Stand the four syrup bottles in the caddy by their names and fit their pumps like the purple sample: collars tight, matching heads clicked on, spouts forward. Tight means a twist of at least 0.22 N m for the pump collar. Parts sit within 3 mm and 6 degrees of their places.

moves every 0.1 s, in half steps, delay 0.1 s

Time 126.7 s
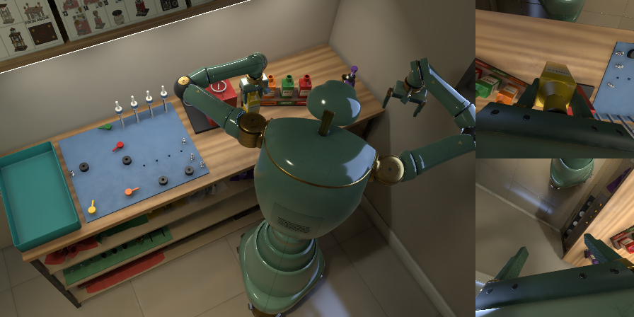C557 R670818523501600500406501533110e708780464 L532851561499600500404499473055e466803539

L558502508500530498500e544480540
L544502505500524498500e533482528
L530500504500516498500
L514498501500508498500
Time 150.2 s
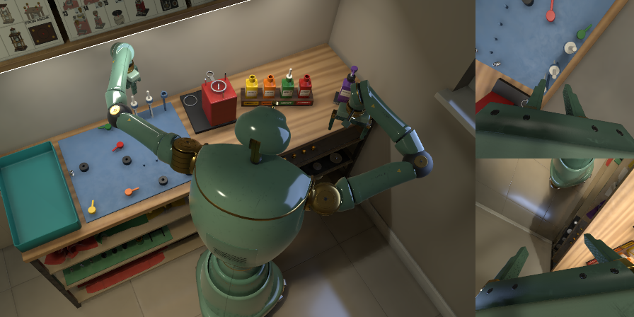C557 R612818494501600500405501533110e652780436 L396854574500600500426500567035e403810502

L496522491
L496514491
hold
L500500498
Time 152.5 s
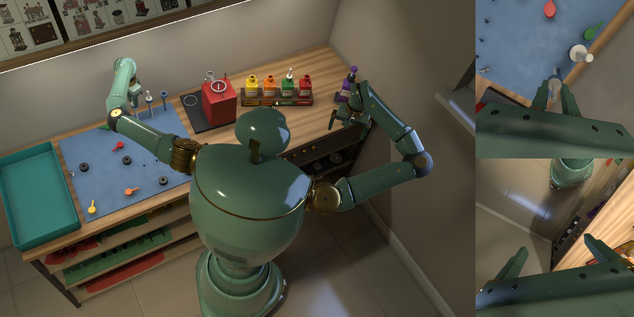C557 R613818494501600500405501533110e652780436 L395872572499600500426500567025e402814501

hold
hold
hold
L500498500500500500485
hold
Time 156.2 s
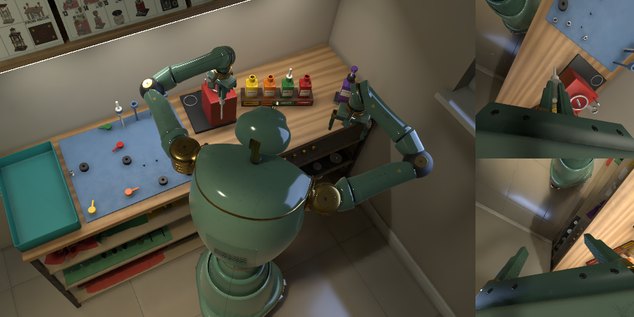C557 R613818494501600500405501533110e652780436 L497833549499600500426500567009e431799527

hold
hold
hold
B501499500
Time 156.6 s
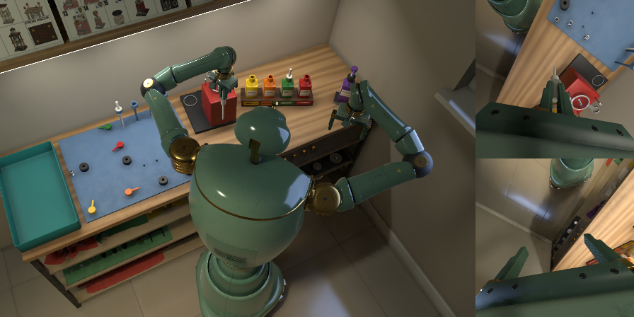C557 R613818494501600500405501533110e652780436 L497834549500600500426500567009e431799527

B504496500
B508493500
B511490500
B513488500
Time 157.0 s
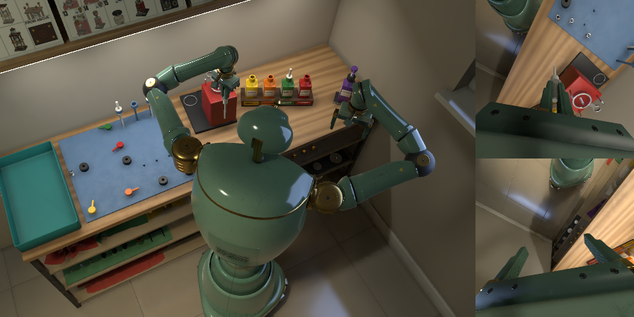C557 R616818496501600500406501533110e655780438 L500834551500600500426500567009e435799529

B516485500
L500498498 B518483500
B520481500
B523479500
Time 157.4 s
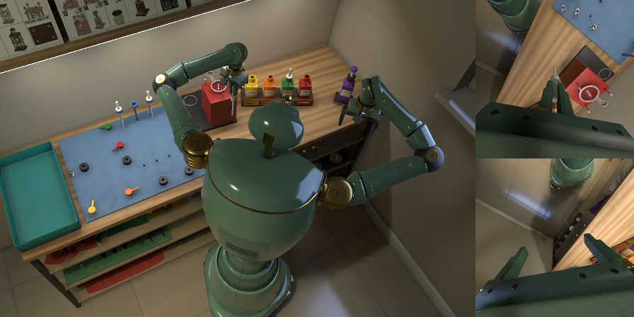C557 R627818502501600500406501533110e665780443 L511833557500600500426500567009e445799534

B524477500
B525476500
B526475500
B527475500
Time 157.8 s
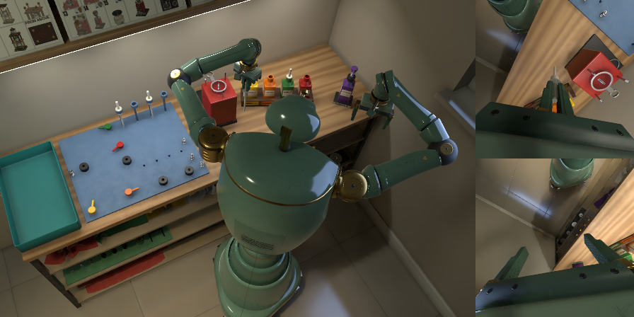C557 R640818508501600500406501533110e679780450 L524833563500600500426500567009e459799541

B527475501
B526475501
B526476500
B525477500
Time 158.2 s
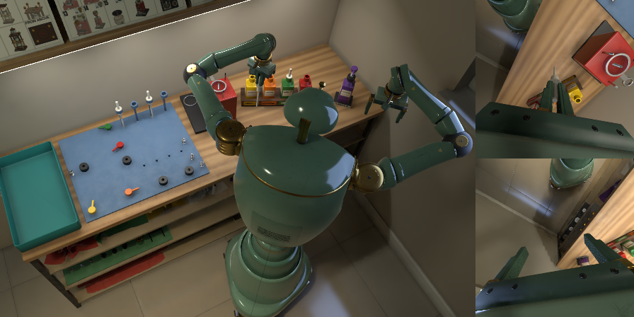C557 R654818516501600500405501533110e693780458 L538833571500600500426500567009e473799548

B524478500
B523479500
B520481500
B518483500
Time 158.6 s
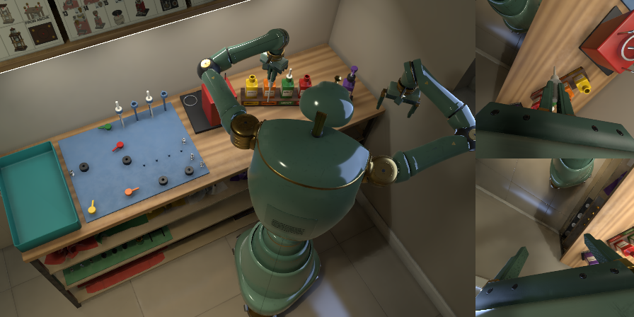C557 R666818523501600500405501533110e705780464 L550834577500600500426500567009e485799554

B516485500
B513487500
B510490500
B507494500
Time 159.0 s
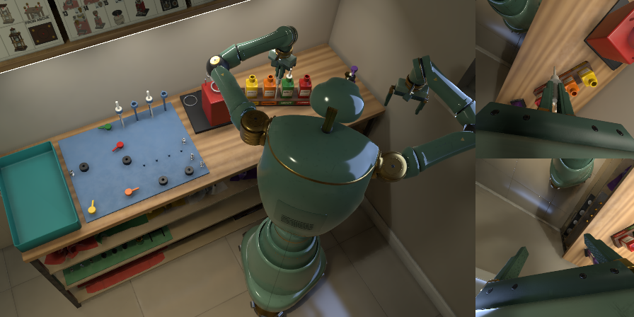C557 R674818527501600500405501533110e712780468 L558833581500600500426500567009e492799558

B504497500
hold
hold
hold
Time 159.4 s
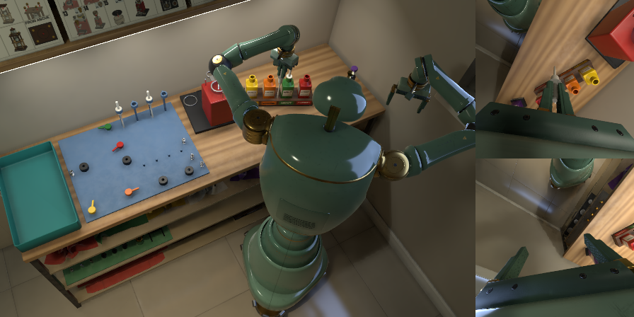C557 R674818527501600500405501533110e714780469 L558833582500600500426500567009e493799559

L517494516
L537490535
L556488551
L568484564
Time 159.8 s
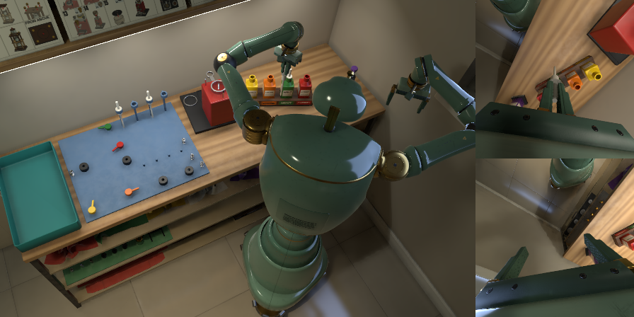C557 R674818527501600500405501533110e713780469 L568831591499600499426501567009e502798563

L571482569
L573482569e602496518
L575482570e609498509
L573484567e616492501
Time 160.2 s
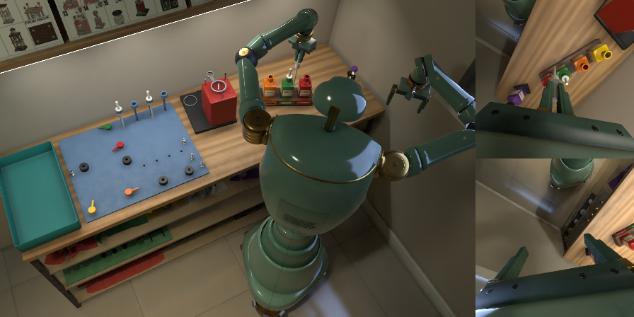C557 R674818527501600500405501533110e713780469 L584828606500600498426501567009e525796566

L563488559
L551494548
L544498542
L532516530
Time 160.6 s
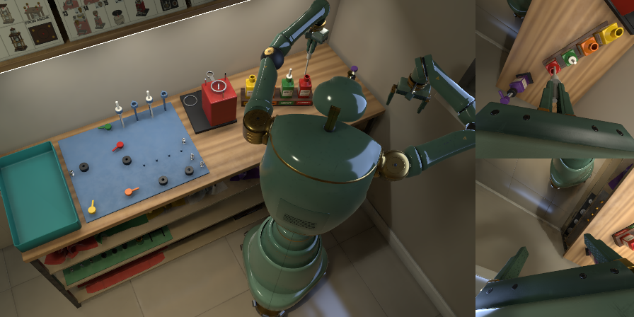C557 R674818527501600500405501533110e713780469 L594827616500600498426501567009e550792563

L519530516
L506524510
hold
L498500500500500500500
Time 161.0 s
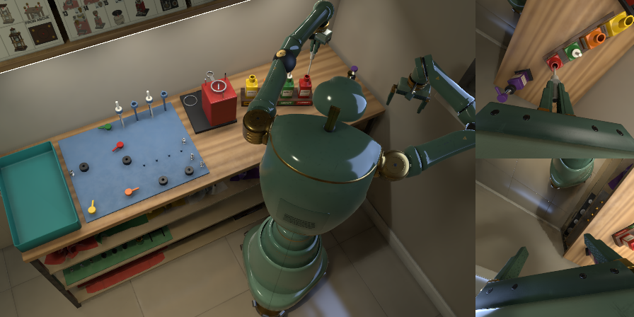C557 R674818527501600500405501533110e713780469 L596831618500600499426500567009e555793561

hold
hold
hold
hold
L498512498
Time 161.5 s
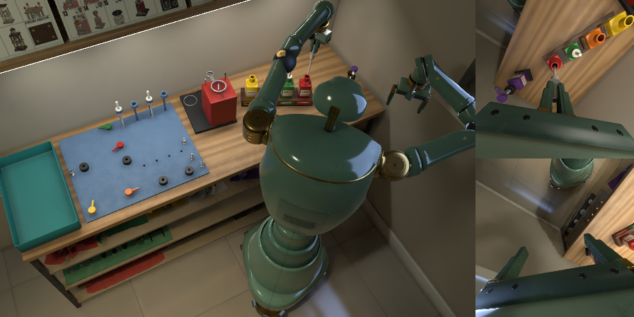C557 R674818527501600500405501533110e713780469 L596831618499600499426500567009e556793561

L498530498
L498552498
L500568500
L500574500
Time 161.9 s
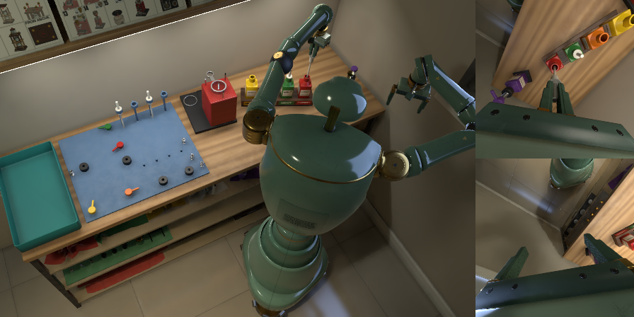C557 R674818527501600500405501533110e713780469 L596842618499600499426500567009e552801563

L500572498
L498558498
L498542500
L500532500
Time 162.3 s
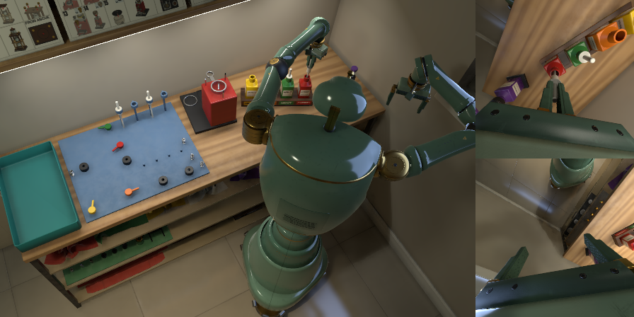C557 R674818527501600500405501533110e713780469 L596856618499600499426500567009e549809564

L500526498
L500522498
L500520500
L500524500
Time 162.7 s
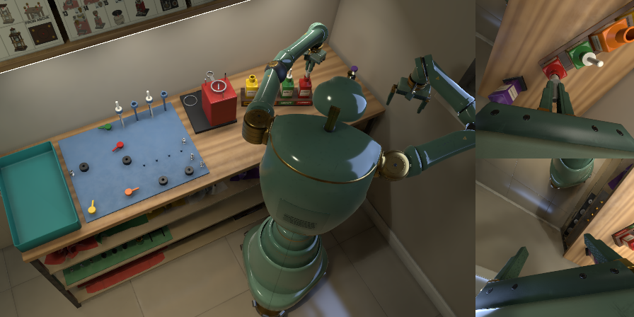C557 R674818527501600500405501533110e713780469 L596861618499600499426500567009e549812563

L498528500
L500528498
L498524498
L498514500
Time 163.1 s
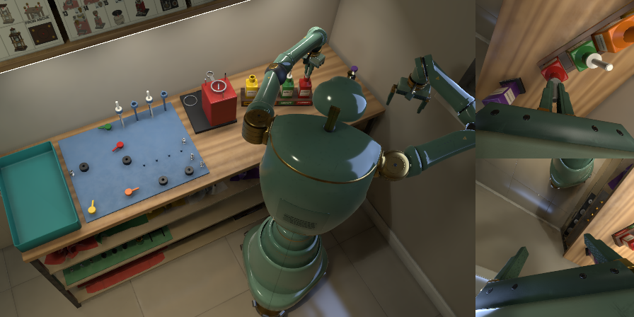C557 R674818527501600500405501533110e713780469 L596868618499600499426500567009e549815563

L500504500
hold
hold
L500500500500500500521
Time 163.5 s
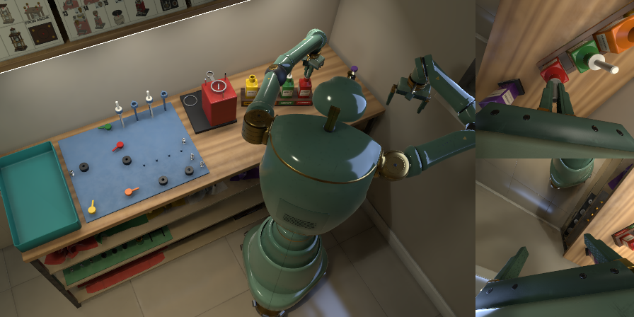C557 R674818527501600500405501533110e713780469 L596868618499600499426500567009e550815563

hold
hold
hold
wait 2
L500478498
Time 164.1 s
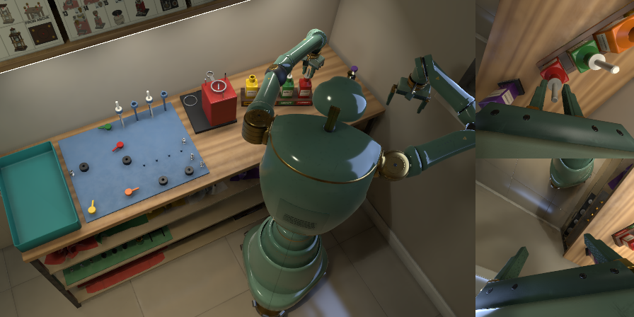C557 R674818527501600500405501533110e713780469 L596868618499600499426500567030e550815563

L498454498
L494434499
L482424496500496500504
L441434489500492500500e422478520
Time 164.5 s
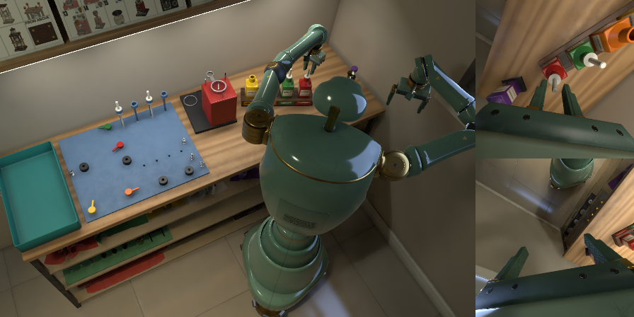C557 R675818527501600500405501533110e713780469 L595855617499600500425500566032e547809564

L401452483500488500500
L380464478498484500500
L376464475498484500500
L380464476498482502500
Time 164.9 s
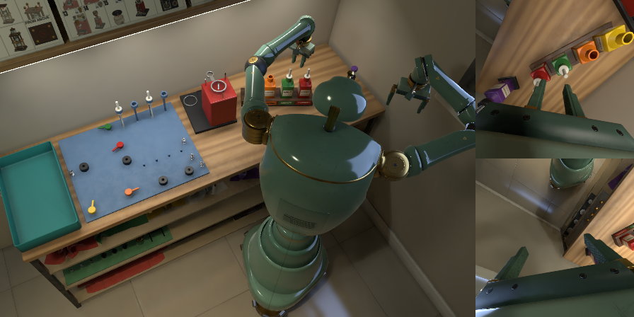C557 R674818527501600500405501533110e713780469 L574846614500600501419500559034e518807566

L380464476496480501500
L378466476496480501500
L378468478498480500500
L378472478498478502500
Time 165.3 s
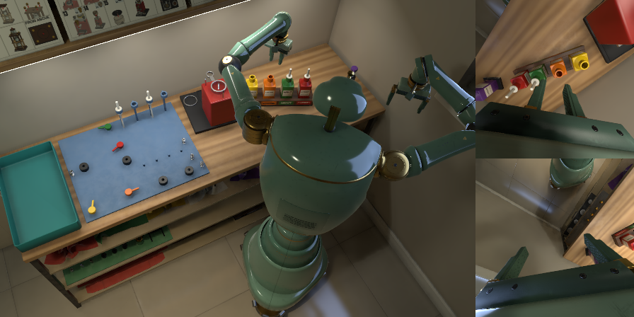C557 R674818527501600500405501533110e713780469 L544838608500600501411500545034e494802560

L378474476498478502500
L376480475498478500500
L374488477498476500500
L374492477498476502500
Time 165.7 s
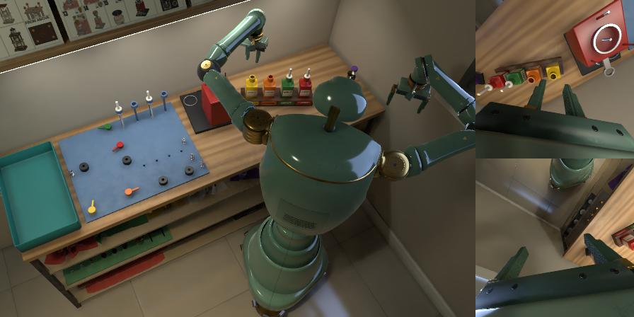C557 R674818527501600500405501533110e714780469 L517833603500600500404500529034e476800548

L376496477498476502500
L376504477500476502500
L376508475500478502500
L376514475500478500500
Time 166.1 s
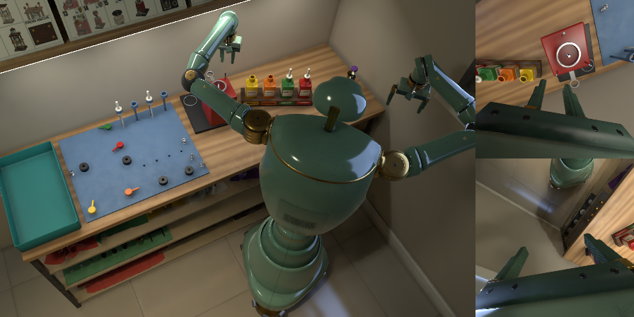C557 R674818527501600500405501533110e713780469 L493833599500600500401500513034e464801534

L376520477500478500500
L378524478500478502500
L382528478500478502500
L382532478500480500500
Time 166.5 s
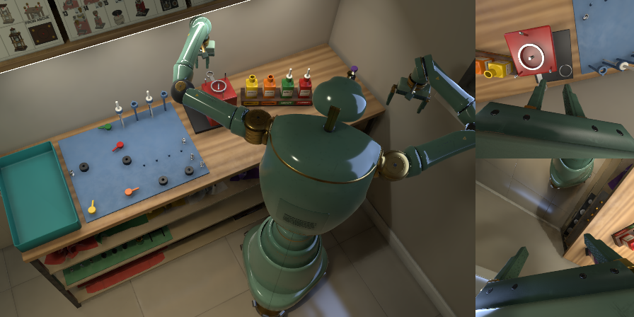C557 R674818527501600500405501533110e713780469 L466838593500600499400500496034e457802523

L382534476500480502500
L382536476502482502500
L384534479502484502500
L384534479500484502500
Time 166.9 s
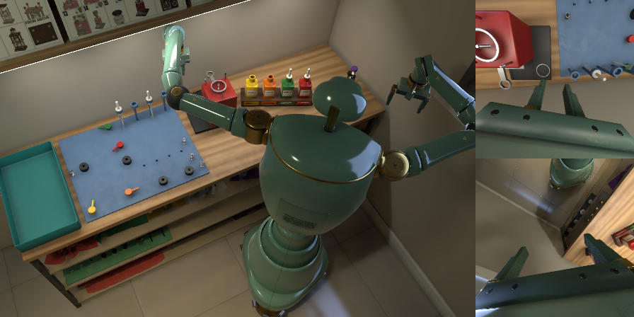C557 R674818527501600500405501533110e713780469 L440846588500600499402500482034e455802519

L391534482500486502500
L411528485502490502500
L435520490502492502500
L464510494
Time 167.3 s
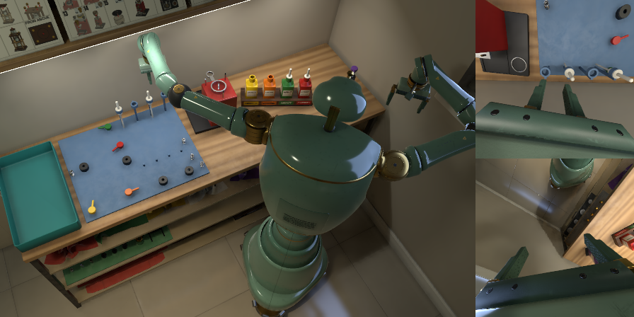C557 R674818527501600500405501533110e713780469 L416853583501600499404500472034e458803525

L490502500
hold
hold
hold
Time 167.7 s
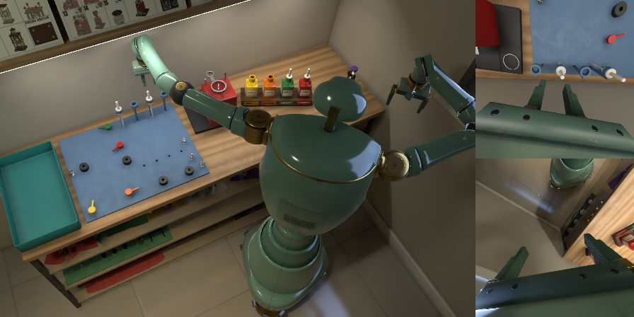C557 R674818527501600500405501533110e713780469 L415854583500600499404500471034e459803526

hold
hold
L502500500
hold
hold
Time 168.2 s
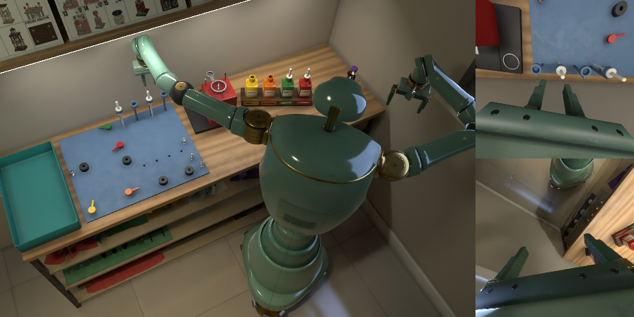C557 R674818527501600500405501533110e713780469 L415854584500600499404499471034e459803526

L500498500
hold
B499501500
B494505500
B488511500
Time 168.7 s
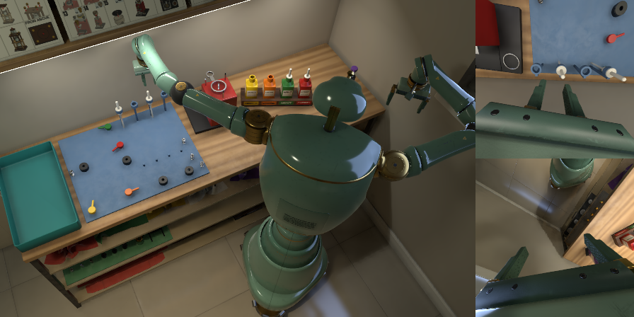C557 R674818527501600500405501533110e712780468 L415853584500600499404499471034e458803526

B482516500
B476521499
B473524499
B470526499
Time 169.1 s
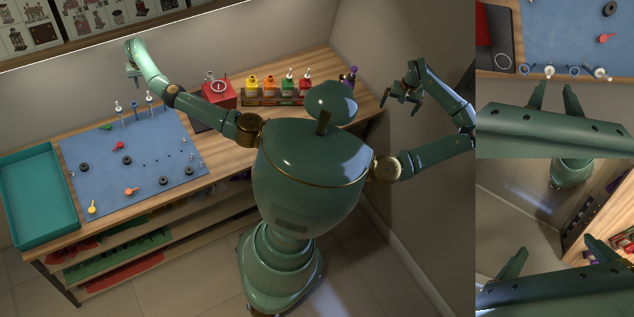C557 R664818521501600500406501533110e701780461 L405854578500600499404499471034e446803519

B469527500
B470527500
B471526499
B474523499
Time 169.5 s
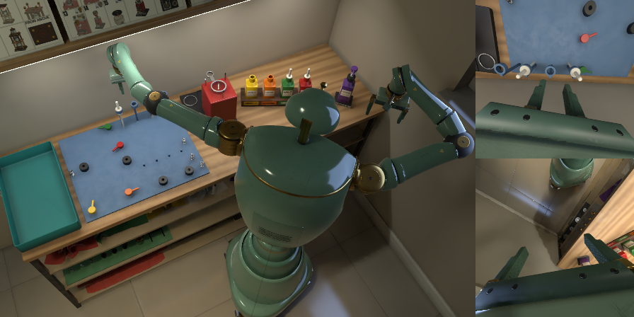C557 R648818512501600500406501533110e685780452 L389854569500600499404500472034e431803511

B479519500
B484514500
B490508500
hold
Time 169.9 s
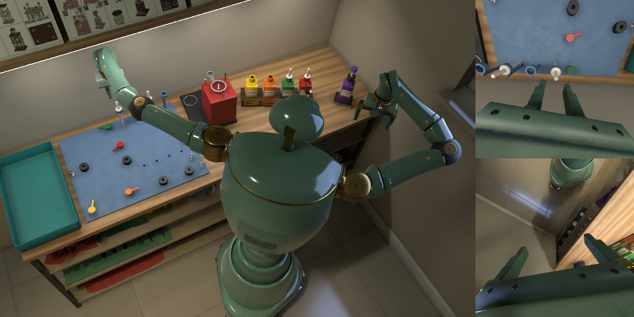C557 R638818506501600500406501533110e677780448 L379854564500600499404500472034e422803506

hold
hold
hold
hold
